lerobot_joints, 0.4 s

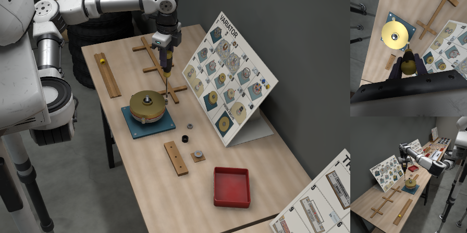R joints -84 104 75 107 72 100 22, 641 217 1095, 0 0 -100, 75 67 0, 31. Torso joints 669. Base. Camera 248 -831 1982, 26 64 -72, 93 -36 3
{"j1.pos": -84.3, "j2.pos": 104.4, "j3.pos": 75.0, "j4.pos": 107.0, "j5.pos": 71.9, "j6.pos": 99.6, "j7.pos": 22.2, "grip.pos": 28, "t1.pos": 668.9, "forward.pos": 0.0, "left.pos": 0.0, "turn_left.pos": 0.0}

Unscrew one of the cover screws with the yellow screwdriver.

{"j1.pos": -83.7, "j2.pos": 104.2, "j3.pos": 75.2, "j4.pos": 106.4, "j5.pos": 72.0, "j6.pos": 99.6, "j7.pos": 76.9, "grip.pos": 0, "t1.pos": 667.9, "forward.pos": 0.0, "left.pos": 0.0, "turn_left.pos": 0.0}
